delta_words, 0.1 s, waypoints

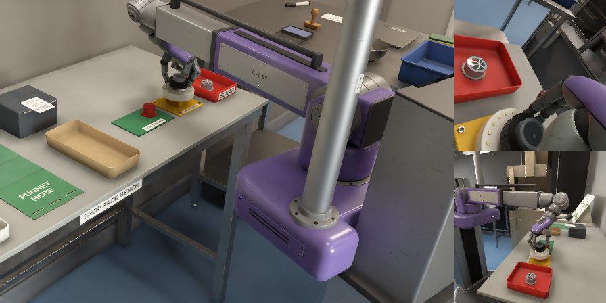R -54 696 1540, 0 100 0, 100 0 4, 47, tips 13 15 122, 24 77 123, 5 77 123, -8 29 64, -17 31 56. Base. Camera 776, 6 51 86, 99 -12 0

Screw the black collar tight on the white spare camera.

R right 0 tipaway 0 open 2t500499500i501501500m500501500l499500500 B500501500
